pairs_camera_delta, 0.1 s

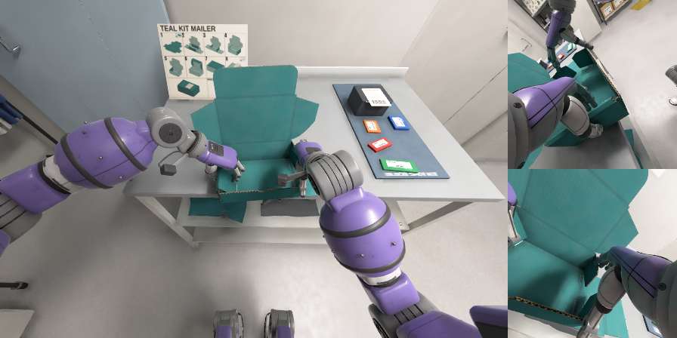R 126 0 530, 1 43 90, 5 -90 43, 96, tips 7 -30 113, 21 113 121, 4 114 124, -13 114 120. L -85 25 543, -6 53 85, -99 6 -11, 36, tips 15 -22 124, 24 -72 125, 7 -73 125, -10 -41 65. Base. Head 0 54. Camera 1326, 0 -58 -81

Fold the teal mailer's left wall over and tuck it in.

R: position x=+0 y=+0 z=+3 rotation rx=-1.5 ry=+0.0 rz=+0.1 thumb thumb_x=-1 thumb_y=+1 thumb_z=+0 index index_x=+0 index_y=+0 index_z=+0 middle middle_x=+0 middle_y=+0 middle_z=+1 ring ring_x=+0 ring_y=+0 ring_z=+0 | L: position x=+0 y=+0 z=+0 grip=-1 thumb thumb_x=+0 thumb_y=-1 thumb_z=+0 index index_x=-1 index_y=+2 index_z=+0 ring ring_x=+0 ring_y=+0 ring_z=+0 | base forward=+0 left=+0 turn_left=+0.0 | head pan=+0.1 tilt=+0.0
